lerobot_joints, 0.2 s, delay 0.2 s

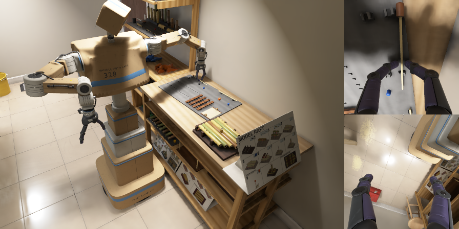R joints 102 41 -103 122 -83 5 60, 317 -275 142, -4 -4 -100, -35 94 -3, 126, tips 0 -74 146, 0 74 147. L joints 88 113 -131 54 -50 27 -51, -34 752 30, 5 1 -100, 2 100 1, 12, tips 0 15 146, 0 -14 147. Torso joints 527. Base. Camera 1363 -426 1010, -67 43 -60, 53 85 1
{"right_j1.pos": 101.7, "right_j2.pos": 41.0, "right_j3.pos": -103.3, "right_j4.pos": 122.3, "right_j5.pos": -83.2, "right_j6.pos": 5.3, "right_j7.pos": 59.9, "right_grip.pos": 100, "right_thumb_x.pos": 0.0, "right_thumb_y.pos": -74.4, "right_thumb_z.pos": 146.1, "right_index_x.pos": 0.0, "right_index_y.pos": 73.7, "right_index_z.pos": 146.7, "left_j1.pos": 87.8, "left_j2.pos": 112.6, "left_j3.pos": -130.7, "left_j4.pos": 54.1, "left_j5.pos": -50.3, "left_j6.pos": 27.0, "left_j7.pos": -50.8, "left_grip.pos": 10, "left_thumb_x.pos": 0.0, "left_thumb_y.pos": 14.8, "left_thumb_z.pos": 146.1, "left_index_x.pos": 0.0, "left_index_y.pos": -14.1, "left_index_z.pos": 146.8, "t1.pos": 527.2, "forward.pos": 0.0, "left.pos": 0.0, "turn_left.pos": 0.0}

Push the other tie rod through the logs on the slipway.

{"right_j1.pos": 101.7, "right_j2.pos": 41.0, "right_j3.pos": -103.3, "right_j4.pos": 122.4, "right_j5.pos": -83.2, "right_j6.pos": 5.3, "right_j7.pos": 59.9, "right_grip.pos": 100, "right_thumb_x.pos": 0.0, "right_thumb_y.pos": -74.4, "right_thumb_z.pos": 146.1, "right_index_x.pos": 0.0, "right_index_y.pos": 73.6, "right_index_z.pos": 146.8, "left_j1.pos": 88.1, "left_j2.pos": 112.0, "left_j3.pos": -130.5, "left_j4.pos": 54.6, "left_j5.pos": -50.5, "left_j6.pos": 26.4, "left_j7.pos": -49.9, "left_grip.pos": 10, "left_thumb_x.pos": 0.0, "left_thumb_y.pos": 14.9, "left_thumb_z.pos": 146.1, "left_index_x.pos": 0.0, "left_index_y.pos": -14.1, "left_index_z.pos": 147.0, "t1.pos": 527.2, "forward.pos": 0.0, "left.pos": 0.0, "turn_left.pos": 0.0}
